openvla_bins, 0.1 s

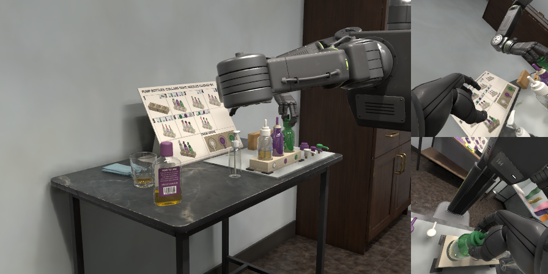R 287 -52 1478, 1 98 21, 35 19 -92, 28, tips 13 19 105, 20 60 106, 5 60 105, -8 34 55, -18 32 50. L 83 -87 1287, -7 62 78, 9 78 -62, 25, tips 6 -21 104, 17 -79 105, 5 -37 53, -9 -36 47, -18 -35 42. Base. Camera 397, -1 -98 -20

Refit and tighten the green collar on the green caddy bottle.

128 130 128 128 130 128 31 131 141 116 127 122 124 128 122 124 128 128 128 128 128 128 128 128 128 128 128 128 78 128 128 128 128 128 128 128 128 128 128 128 128 128 128 128 128 128 128
